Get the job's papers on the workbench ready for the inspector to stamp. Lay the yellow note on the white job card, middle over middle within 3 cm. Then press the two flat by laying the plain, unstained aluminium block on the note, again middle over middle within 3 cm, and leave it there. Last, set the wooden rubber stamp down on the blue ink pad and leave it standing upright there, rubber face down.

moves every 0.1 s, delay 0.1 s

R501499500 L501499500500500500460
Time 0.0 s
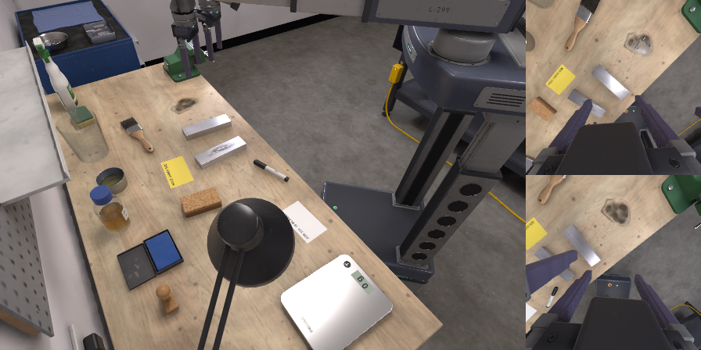C548 R457632511500600500521500598080e482569513 L442632484500600500521500598080e467569479

R502499502500500502500 L500499496500501501460
R504499504501499504500 L498498491501503504460
R509498509502499508500 L495498479502505508500
R514496513503498512500 L493497468503508511460
R518494518503498516500 L490495458504511514462
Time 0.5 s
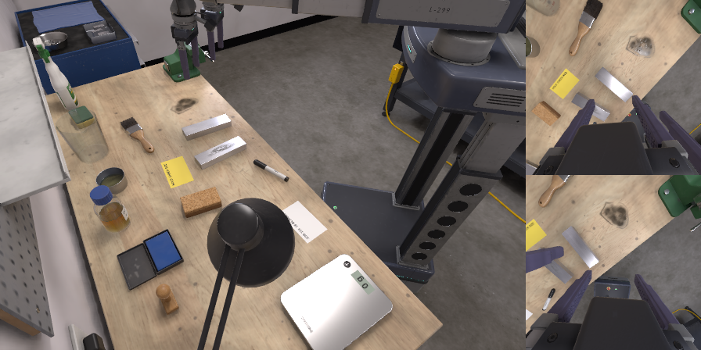C548 R459632513494600501520500598080e486569514 L441632479494600502526500597065e468569475

R519491520503497519500 L489493455505512516500
R519489521503497520500 L488490453506513517500
R519486522504497520500 L488488453507513517500
R519483521503497520500 L488486453508513516500
R520481521503497520500 L488484454508512516500
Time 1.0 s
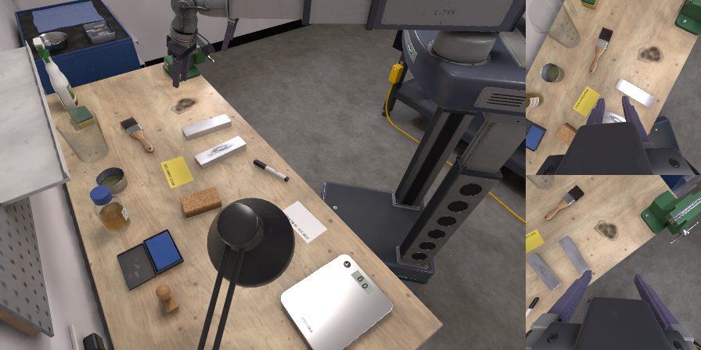C548 R468627523461592506515500599080e517569521 L434628456469594517546500589032e479569445

R520478521503497520500 L488482454509512515500
R520476521503497520500 L488480454509513515500
R520473521503497520500 L489479454510513515500
R520471521502497520500 L490478457510512514500
R520470520502498520500 L492480465509510511500
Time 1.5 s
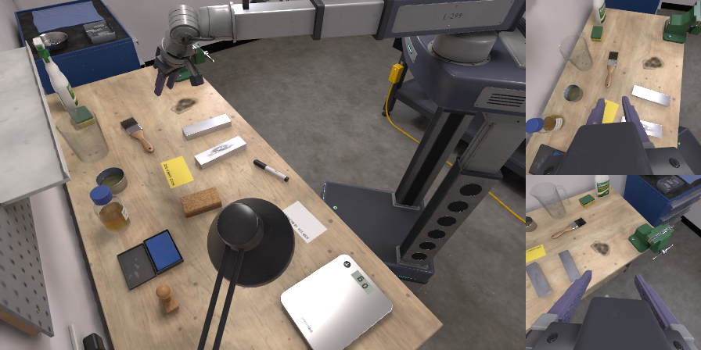C548 R476617532436577507511500599080e538569527 L429620436455582536562500579032e482569421

R519470519502498519500 L494485475506507508500
R516474516501498515500 L497490486504504505500
R511480512501498511500 L499495494
R506488508500499507500
R503494503
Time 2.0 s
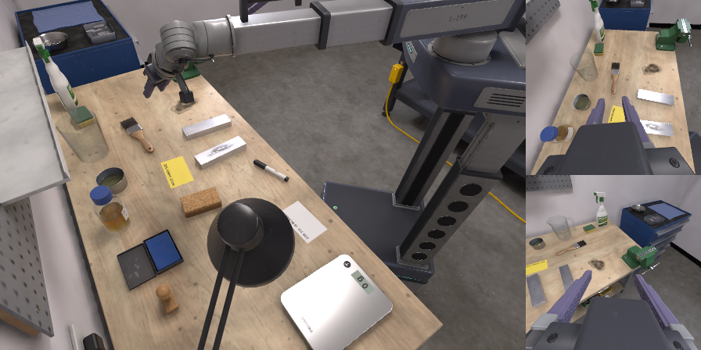C548 R483606539419559506507500600080e558569533 L427615427451573546568500573032e482569405

R501498501500500501500
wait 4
R501499501 L501499501
hold
hold
R501499501
L501499501
hold
hold
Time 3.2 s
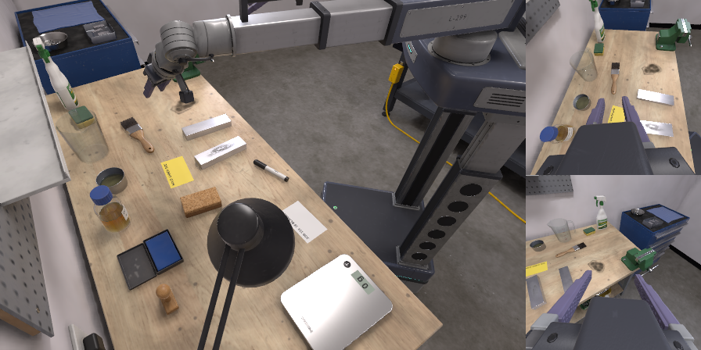C548 R484605539418557506507500600080e560569534 L427615427451574546568500573032e482569405

R501502501 L500501501
R501506501e500507500 L500505500e499507500
R501511501e500512500 L500511500e499512499
R500516500e500517500 L501516500e500517499
R500520500e500521500 L501521501e500521500
R500525500e499524500 L501525501e499524501
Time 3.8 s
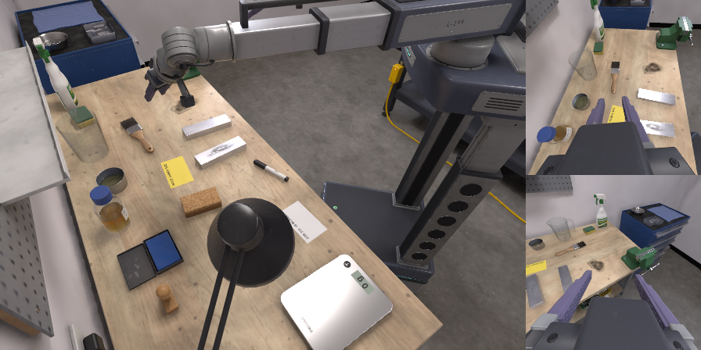C548 R484609540418557506507500600080e560573534 L427619427450573546568500573032e482573405

R501529501e498526500 L500529501e497526501
R501531501e497526500 L500531500e497526502
R501531501e498526500 L500530500e497526501
R500530500e498526500 L501530500e498526501
R500528500e499526500 L501528501e499526500
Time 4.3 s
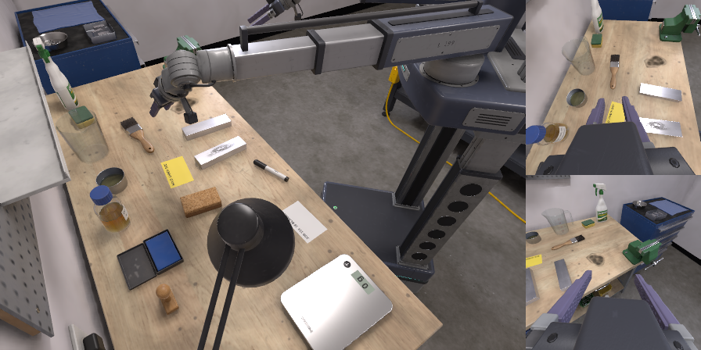C548 R484622540419559506507500600080e559585534 L427632427451575545568500573032e481585405

R500527500e500526500 L501528501e500526500
R501528501e499525500 L500529501e499525500
R501529501e499526500 L500529500e498526500
R501529501e499526500 L501529500e499526500
R500528500e499525500 L501528500e499525500
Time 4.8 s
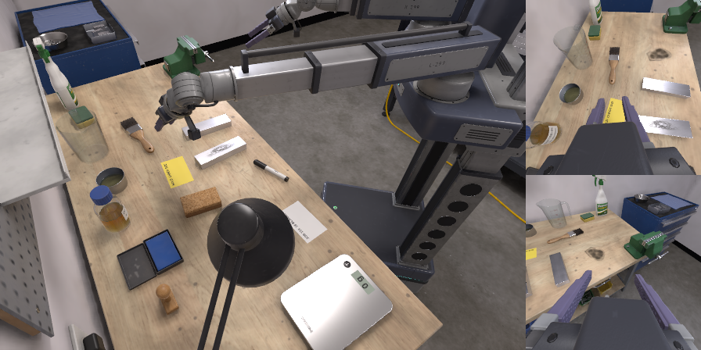C548 R484635540420559506507500600080e559597534 L427645427452575545568500573032e481597406

R500528500e499526500 L501529500e499526500
R500528500e499526500 L500529501e499526500
R501528501e500526500 L500528501e499526500
R501527501e500525500 L500528501e499525500
R501527501e500525500 L501527500e500525499
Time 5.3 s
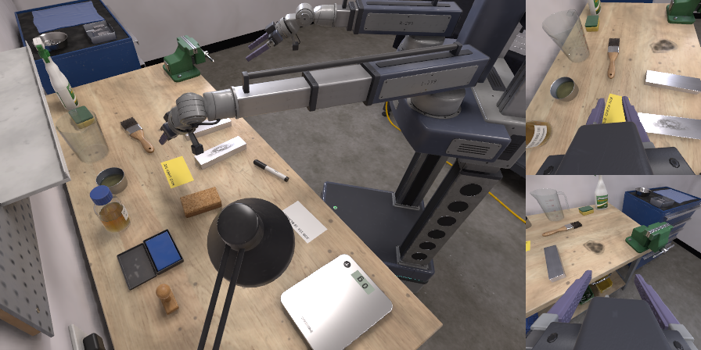C548 R484647539420559506507500600080e559610534 L427657427452575545568500573032e481610406

R500528500e499526500 L501529500e499526500
R500527500e500526500 L501528500e500526500
R501528500e499526500 L500529501e499526500
R501527500e500525500 L500527500e499525500
R501528500e500526500 L500527500e499526500
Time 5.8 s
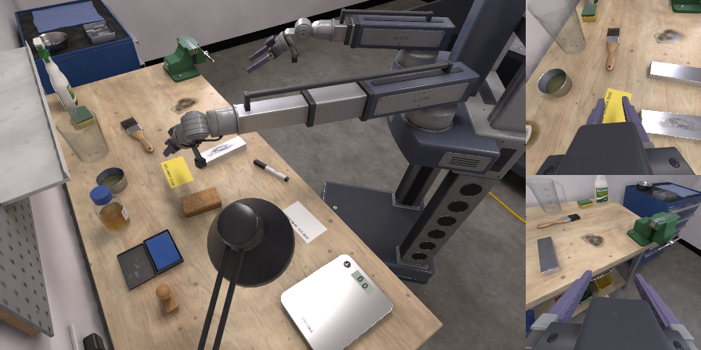C548 R484659539419559506507500600080e559622534 L427669427452575545568500573032e481622405

R500527501e499526500 L501527500e500526500
R500527501e500526500 L501527501e500526500
R500525501e501526500 L501525501e500526499
R501521500e502525500 L500521500e501525498
R501516500e502519500 L500516500e501519498
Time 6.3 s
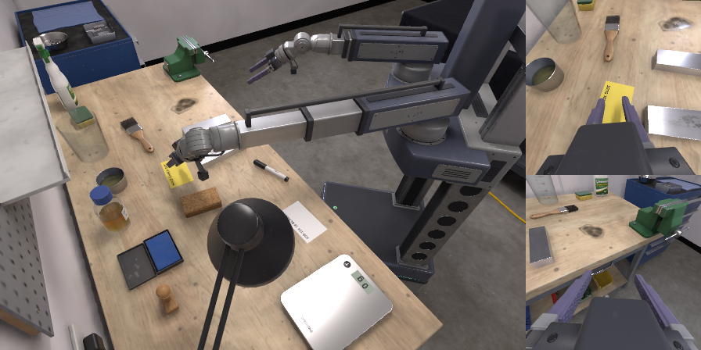C548 R484672540419558506507500600080e559635534 L427682427451574546568500573032e482635405

R501510500e501512500 L501510500e500512499
hold
hold
hold
hold
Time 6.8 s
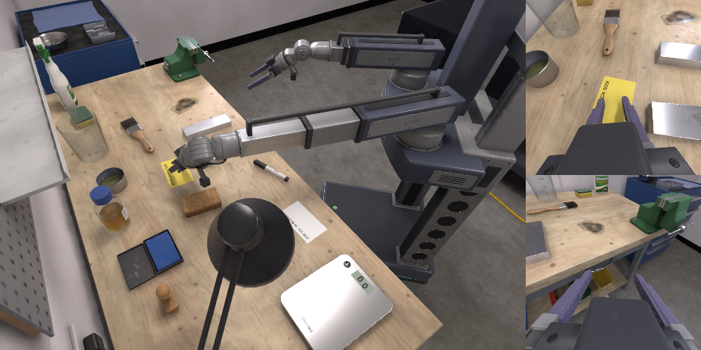C548 R484676539418557506507500600080e560640534 L427686427450573546568500573032e482640405

hold
L500501500499500499500
L501503500498500498500
L501504500497500497500
L501504500497500497500
L500503500
L500502501498500498500
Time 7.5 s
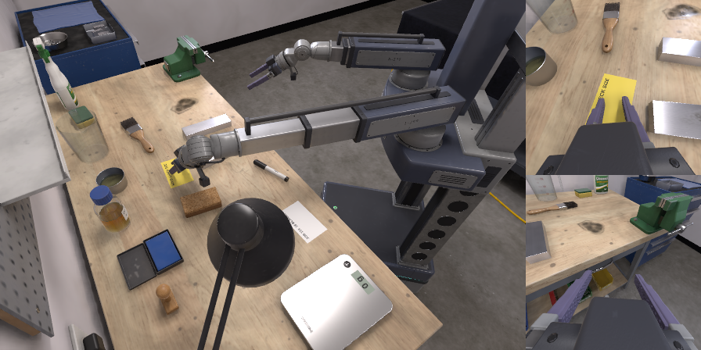C548 R484676539418557506507500600080e560640534 L427688427453576544568500573032e481640406

L501502501
L501501501499500498500
L501501500499500499500
L500501500499500499500
L500499500500500500500
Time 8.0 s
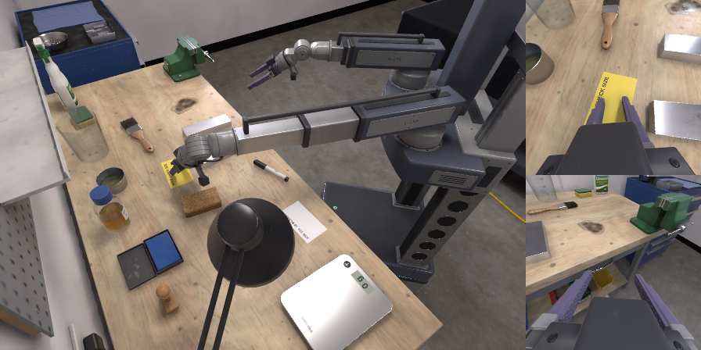C548 R484676539418557506507500600080e560640534 L427689427455578543568500573032e480640407

hold
hold
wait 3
L500499500500500500490
L500499501500500500490
L500499501500500500490
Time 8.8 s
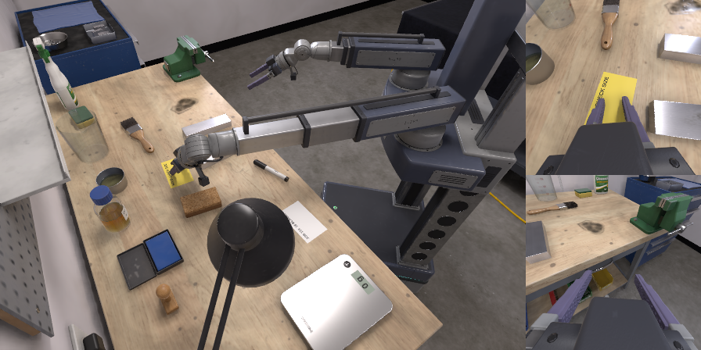C548 R484676539418557506507500600080e560640534 L427689427454578543568500573031e480640407

L501499501500500500490
L501499500500500500490
L501499500500500500490
L500499500500500500490
L500499501500500500492
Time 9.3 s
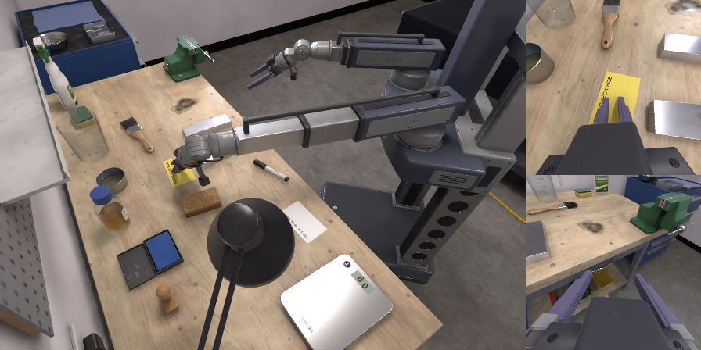C548 R484676539418557506507500600080e560640534 L427689427454578543568500573012e480640407

L500499501500500500494
hold
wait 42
L500495500502500502500
L500490500504500505500
L500481500508500509495
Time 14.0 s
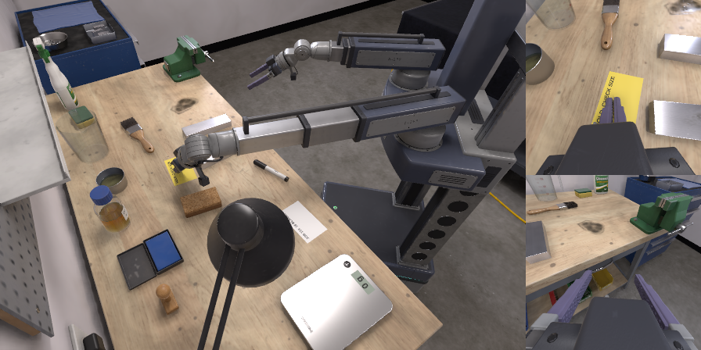C548 R484676539418557506507500600080e560640534 L427689427454578543568500573002e480640406

L501474501511500512500
L505469499513500514500
L511469495512499513500
L525476489509498510500
L538484482506496506500
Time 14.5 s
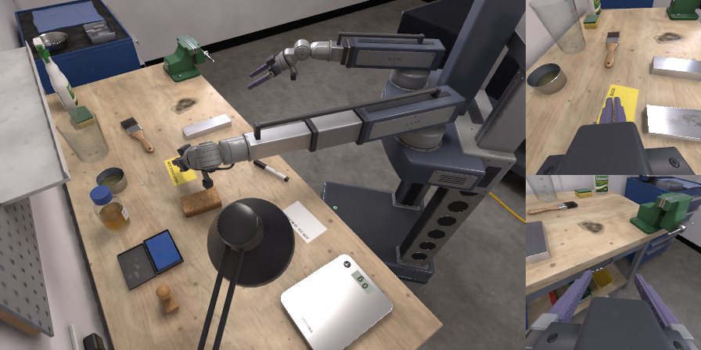C548 R484676539418557506507500600080e560640534 L429678426442560554568500573002e489640400

L550492477503496503500
L555496474501495501500
L557499473500495500500
L558499473500495500500
L558499473500495500500
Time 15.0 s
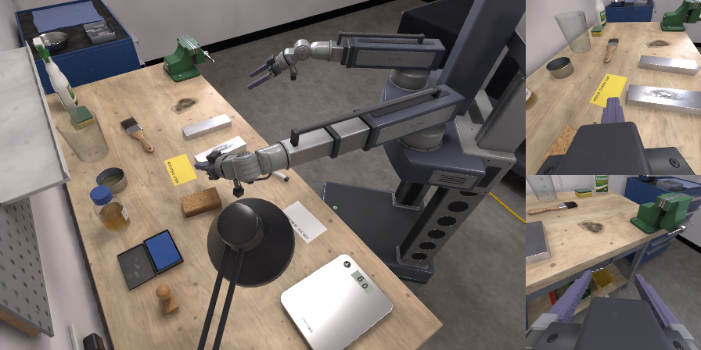C548 R484676539418557506507500600080e560640534 L450674416435554553563500578000e514640393

L558500473500495500500
L558500473499495500500
L558500473499495500500
L557500473500495500500
L557500473500495499500
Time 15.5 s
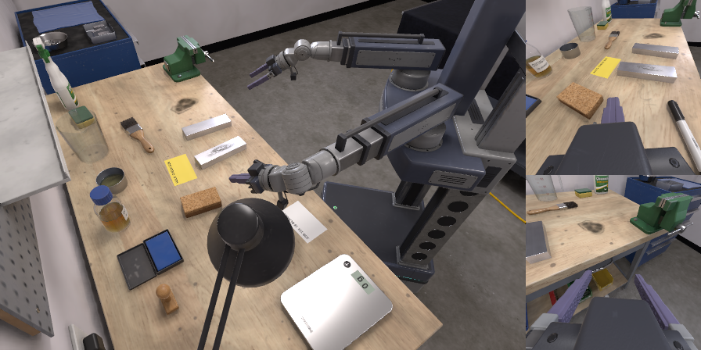C548 R484676539418557506507500600080e560640534 L478674403430554547556500583000e542640388

L557500473500495499500
L557500473500495500500
L557499473500495500500
L557500473500495500500
L555502474499495499500
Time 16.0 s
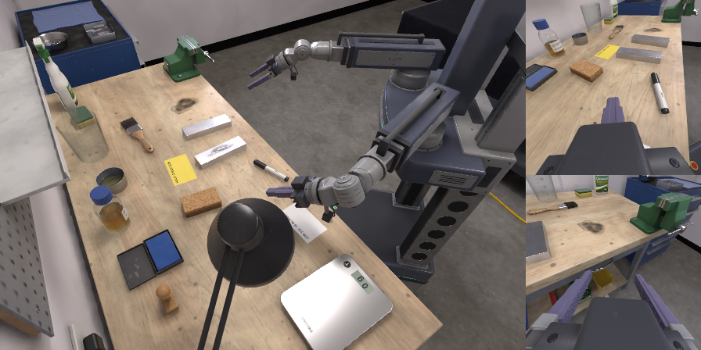C548 R484676539418557506507500600080e560640534 L505674390427554541549500587000e567640382

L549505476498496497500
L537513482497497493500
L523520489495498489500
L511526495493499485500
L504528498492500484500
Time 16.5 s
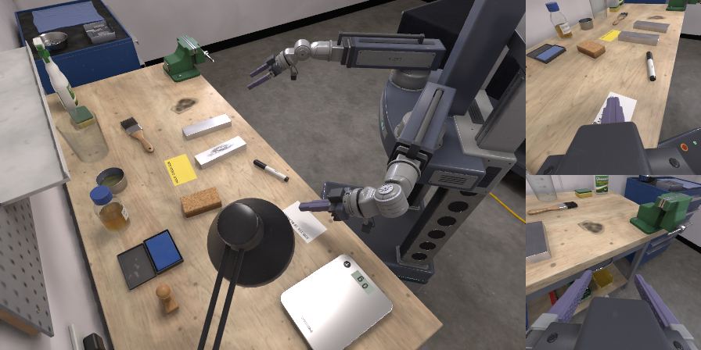C548 R484676539418557506507500600080e560640534 L525678380428560535543500590000e583640379

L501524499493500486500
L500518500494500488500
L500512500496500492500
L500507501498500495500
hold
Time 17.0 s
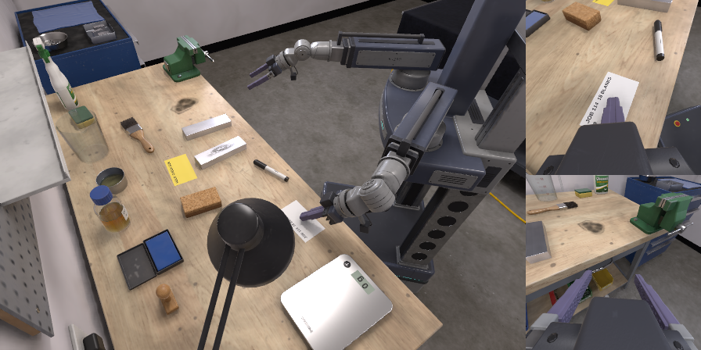C548 R484676539418557506507500600080e560640534 L526688379442577528543500590000e577640382

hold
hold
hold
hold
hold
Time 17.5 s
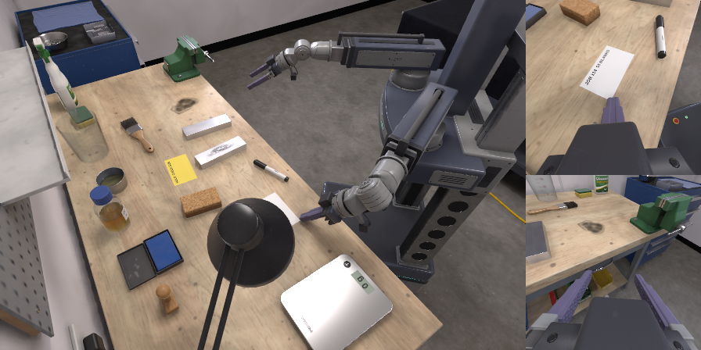C548 R484676539418557506507500600080e560640534 L526689379444578527543500590000e577640382

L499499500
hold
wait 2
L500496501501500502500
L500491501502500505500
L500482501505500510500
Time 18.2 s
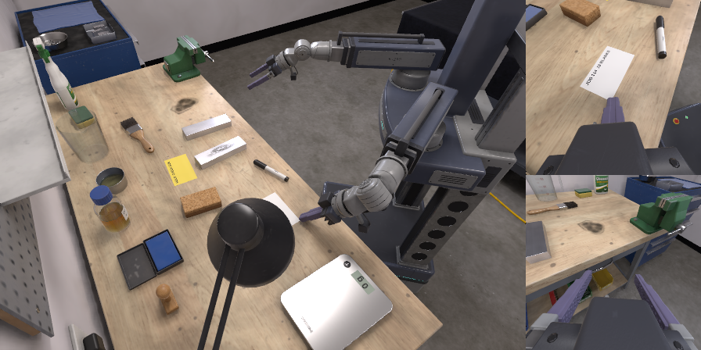C548 R484676539418557506507500600080e560640534 L526689379443578527543500590000e577640382

L498475501507500514532
L492472504507501516500
L483473509506502514500
L470481517504504510500
L458489522503506505500
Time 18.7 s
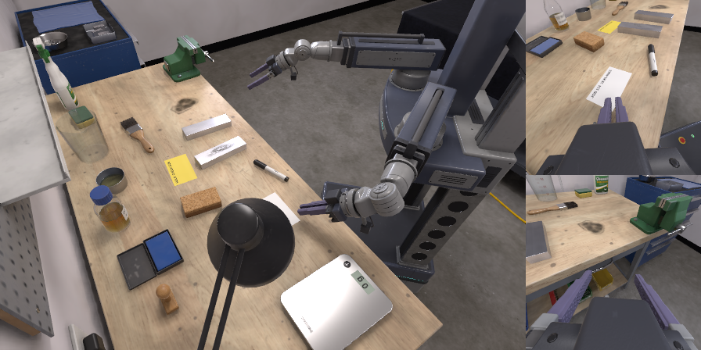C548 R484676539418557506507500600080e560640534 L523679380429562535544500590011e581640380

L449495527501508502500
L445497528501508501500
L445498530500508500500
L445499530500508500500
L445499530500508500500
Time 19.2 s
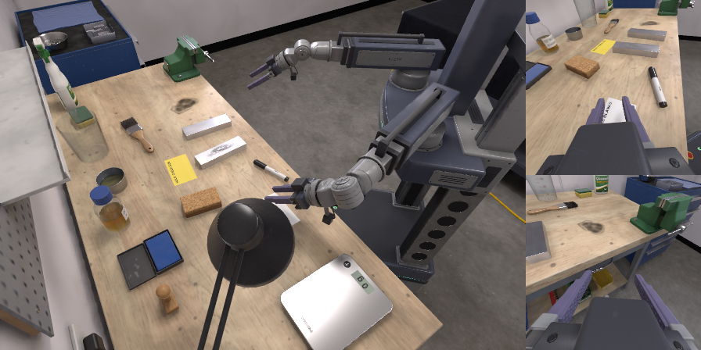C548 R484676539418557506507500600080e560640534 L501677392431558544554500584032e561640382

L444498529500507500500
L444498529500507500500
L444498529500508500500
L445498529500508500500
L445498530500508500500
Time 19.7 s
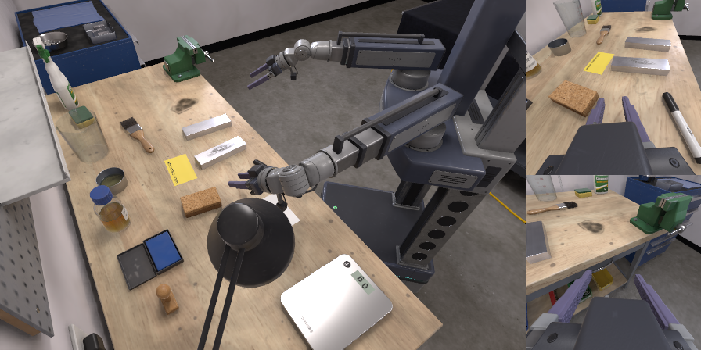C548 R484676539418557506507500600080e560640534 L472677407438558554565500576032e529640388

L446498530500508500500
L445498529500508501500
L445498529500508501500
L446499528500508500500
L449500528499507499500
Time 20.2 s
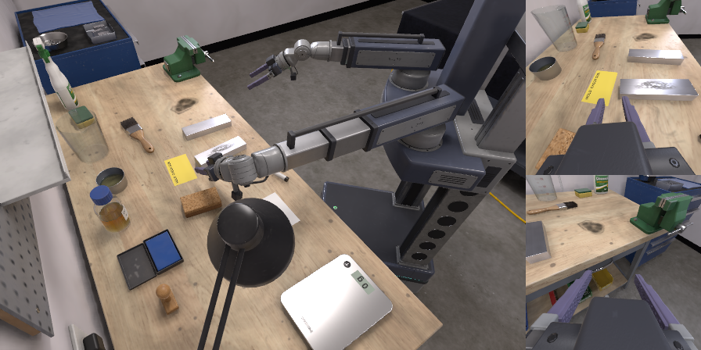C548 R484676539418557506507500600080e560640534 L449677420445558560574500567032e506640392

L453503525498506499500
L465508518495505497500
L478514511493503495500
L491518505491501493500
L498519502490500493500
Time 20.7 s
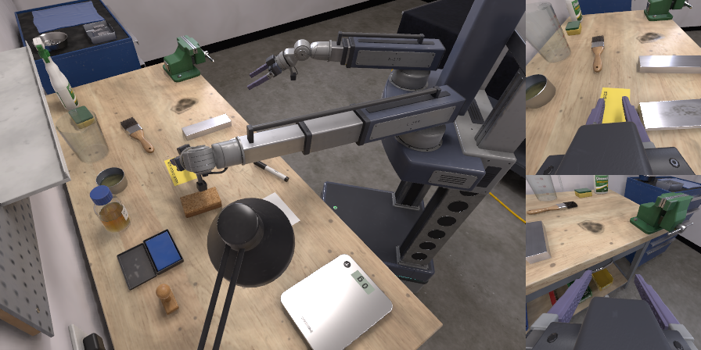C548 R484676539418558506507500600080e560640534 L429680430453563562580500560032e482640398

L501515500491500494500
L501510500494500495500
L501505500
hold
hold
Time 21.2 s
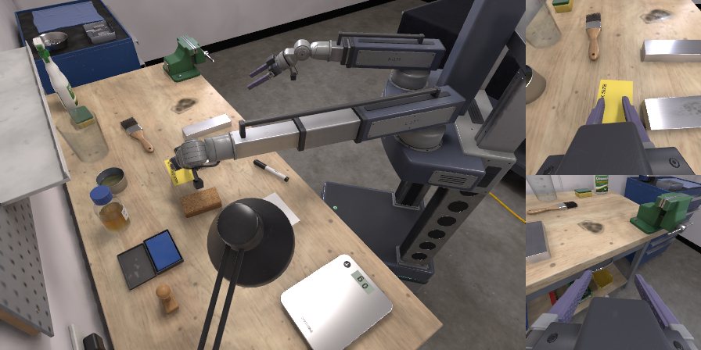C548 R484676539418557506507500600080e560640534 L428686430460573555580500560032e478640403

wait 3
L501499500
hold
hold
L501500500499500500500
L501502500498500499500
L501504500497500498500
L501505500497500498500
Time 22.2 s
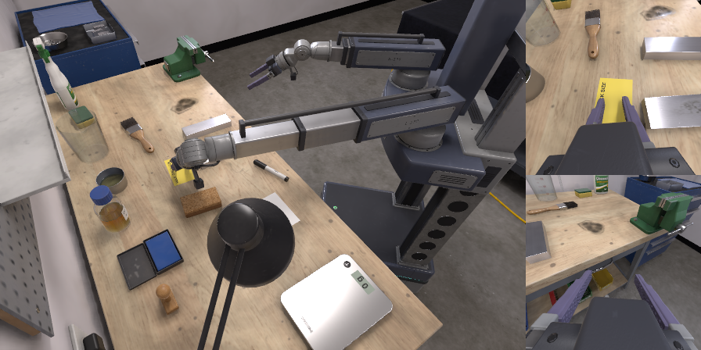C548 R484676539418557506507500600080e560640534 L429687430460575553580500560032e478640403

L501504500497500498500
L501503500498500498500
L500502501498500499500
L500501501
L501501501499500499500
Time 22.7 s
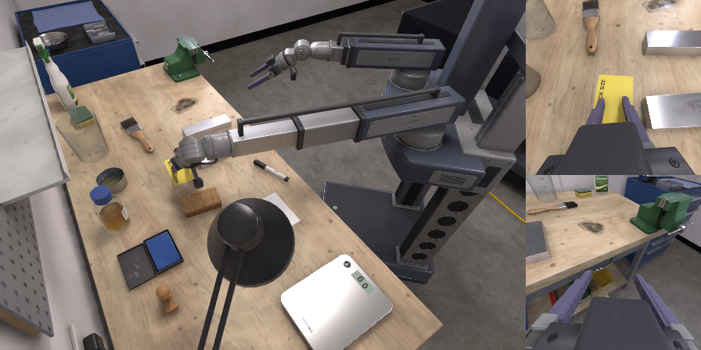C548 R484676539418557506507500600080e560640534 L429689430462578550580500560032e477640405

L501501500499500499500
L501502500498500499500
L500499500500500500500
hold
hold
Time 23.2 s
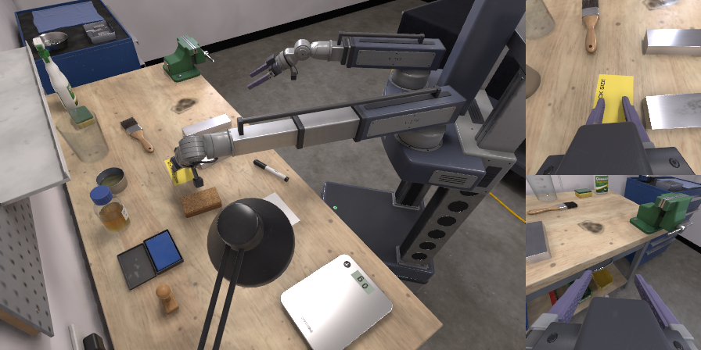C548 R484676540418557506507500600080e560640534 L429689430463578550580500560032e476640405

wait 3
L500499501500500500490
L500499501500500500490
L500499501500500500490
L500499500500500500490
L501499500500500500490
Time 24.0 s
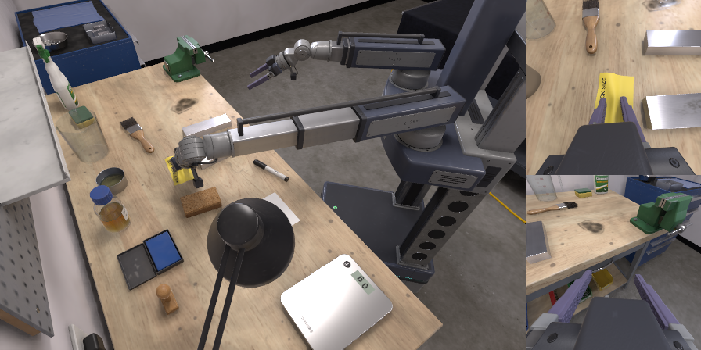C548 R484676539418557506507500600080e560640534 L429689430462578550580500560022e476640405

L501499500500500500490
L501499501500500500490
L500499501500500500493
L500499501500500500494
hold
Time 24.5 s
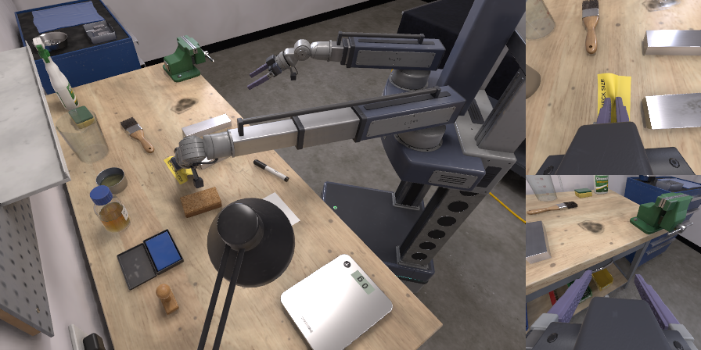C548 R484676539418557506507500600080e560640534 L429689430462578550580500560004e477640405

L500499500500500500495
hold
hold
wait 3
L500496501502500502500
L500491501504500504500
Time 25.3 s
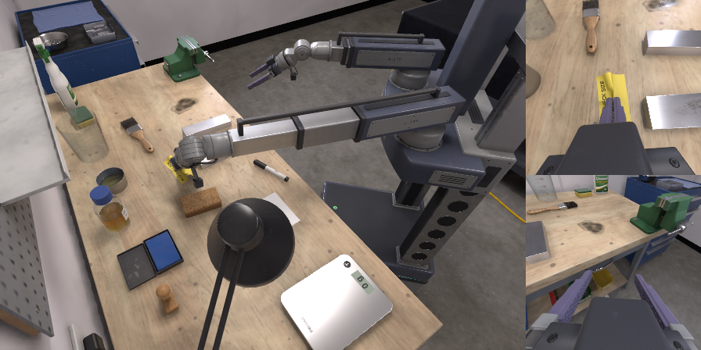C548 R484676539418557506507500600080e560640534 L429689430462578550580500560002e476640405

L500483501509500507500
L501475500512500509500
L504470498515499511500
L508469496514499511500
L519474491511497509500
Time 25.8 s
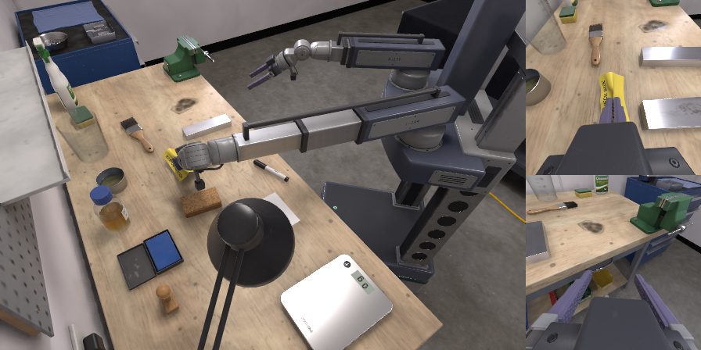C548 R484676539418557506507500600080e560640534 L429682430455566560580500560002e481640400

L531482484507495506500
L544490478504493503500
L551495474502492501500
L553498472500492500500
L554499472500492500500
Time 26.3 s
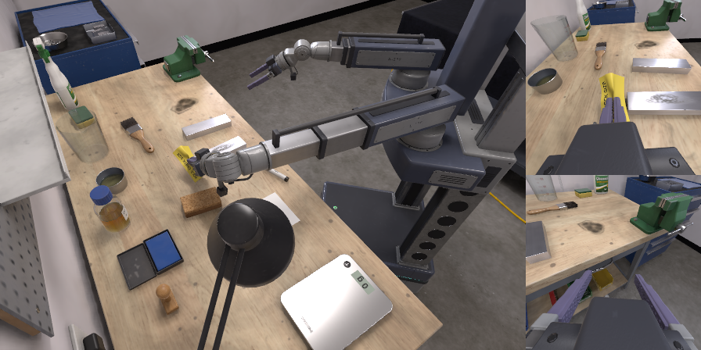C548 R484676539418557506507500600080e560640534 L444674422444554562574500567002e502640392

L553500472500492500500
L554500472500492500500
L554500471500492500500
L554500471500491500500
L553500471500491500500
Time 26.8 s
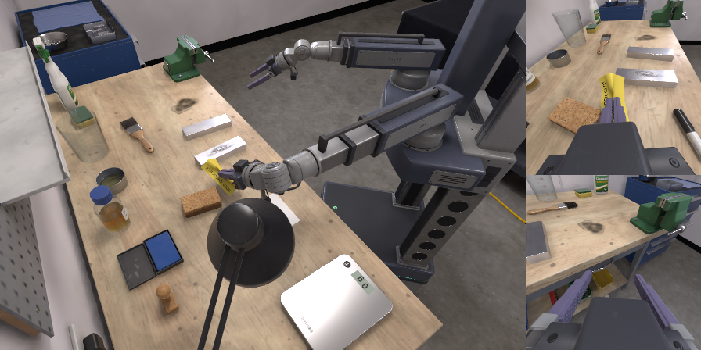C548 R484676539418557506507500600080e560640534 L469674408436554555565500576002e531640387

L554500472499491500500
L553500472500492500500
L553500472500492499500
L549503474499492498500
L543507477497493496500
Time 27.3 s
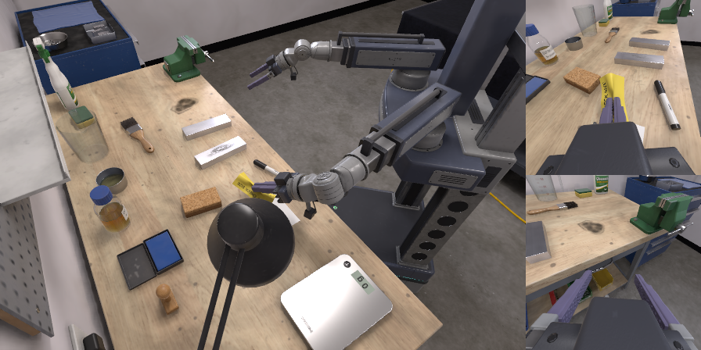C548 R484676539418557506507500600080e560640534 L494674394429554545554500584002e557640383

L529515485495495492500
L517522491494498488500
L507526496492499486500
L502526499492500485500
L500522500493500487500
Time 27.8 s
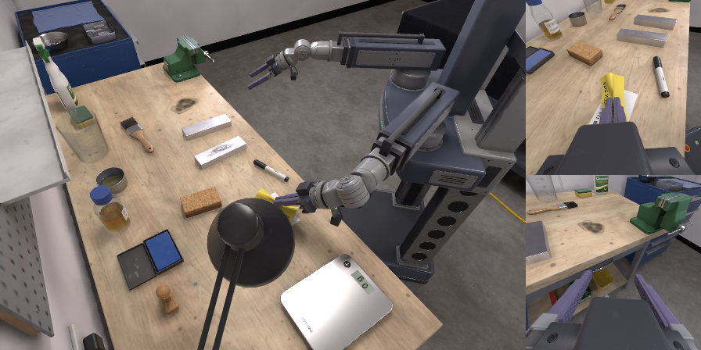C548 R484676539418557506507500600080e560640534 L508682387434566536548500588002e566640383

L500516500495500490500
L501510500496500493500
L501506501497500496500
hold
hold
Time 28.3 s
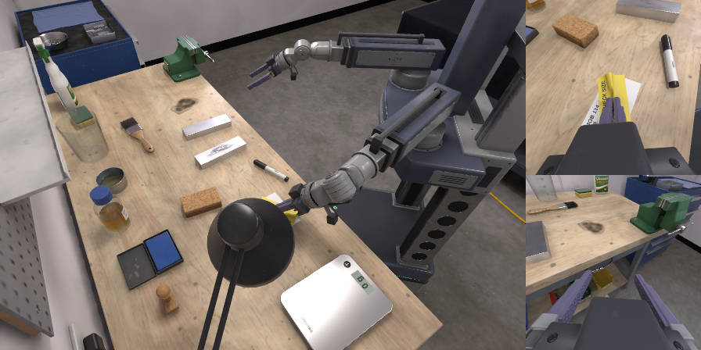C548 R484676539418557506507500600080e560640534 L508689387445578530548500588002e561640385

hold
hold
L500500500500500500535
hold
hold
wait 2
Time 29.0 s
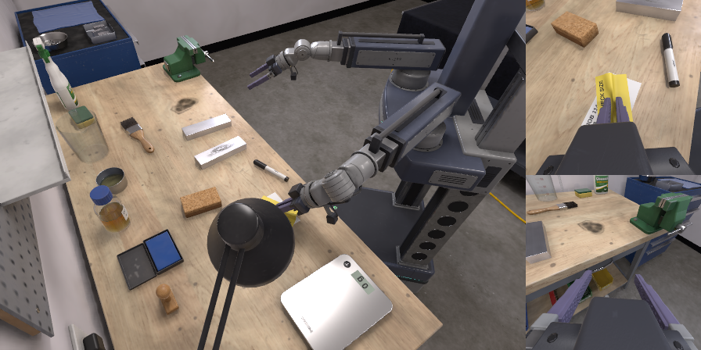C548 R484676539418557506507500600080e560640534 L508689387445578529548500588013e560640386

hold
hold
hold
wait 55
L499496501501500502500
L499491501503500505500
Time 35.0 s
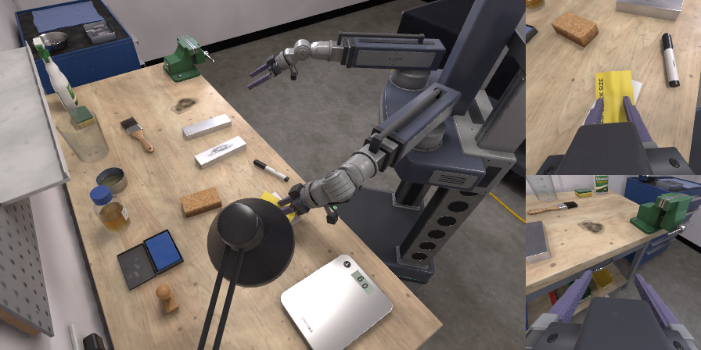C548 R484676539418557506507500600080e560640534 L508689387445578529547500588036e560640386

L499482501506500510500
L498475501507500514540
L492472502508499515540
L484473503507497514540
L469481506505494510540
